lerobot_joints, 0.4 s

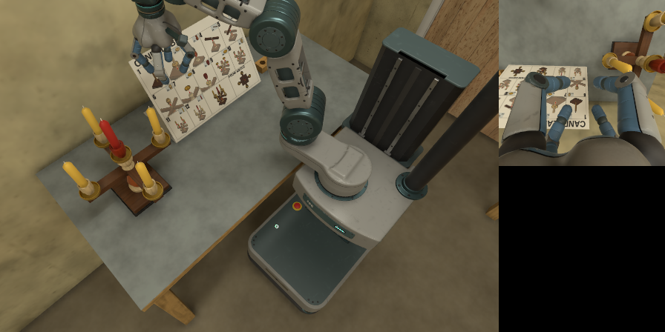R joints 85 -27 14 65 1 101 -15, 272 -479 333, 0 0 -100, 73 -69 0, 62, tips 0 -41 158, 41 0 157, 0 41 158, -40 0 158. Torso joints 594. Base. Camera 594 138 938, -37 -36 -86, -71 71 1
{"j1.pos": 84.5, "j2.pos": -26.8, "j3.pos": 13.5, "j4.pos": 65.0, "j5.pos": 1.1, "j6.pos": 101.4, "j7.pos": -15.4, "grip.pos": 39, "thumb_x.pos": 0.0, "thumb_y.pos": -40.7, "thumb_z.pos": 157.7, "index_x.pos": 40.5, "index_y.pos": 0.0, "index_z.pos": 157.5, "middle_x.pos": 0.0, "middle_y.pos": 40.6, "middle_z.pos": 157.7, "ring_x.pos": -40.4, "ring_y.pos": 0.0, "ring_z.pos": 157.6, "t1.pos": 593.9, "forward.pos": 0.0, "left.pos": 0.0, "turn_left.pos": 0.0}

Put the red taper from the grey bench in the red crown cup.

{"j1.pos": 87.1, "j2.pos": -26.0, "j3.pos": 12.3, "j4.pos": 67.4, "j5.pos": 0.2, "j6.pos": 100.3, "j7.pos": -17.8, "grip.pos": 39, "thumb_x.pos": 0.0, "thumb_y.pos": -40.5, "thumb_z.pos": 157.7, "index_x.pos": 41.1, "index_y.pos": 0.0, "index_z.pos": 157.4, "middle_x.pos": 0.0, "middle_y.pos": 41.3, "middle_z.pos": 157.2, "ring_x.pos": -40.5, "ring_y.pos": 0.0, "ring_z.pos": 157.7, "t1.pos": 593.9, "forward.pos": 0.0, "left.pos": 0.0, "turn_left.pos": 0.0}
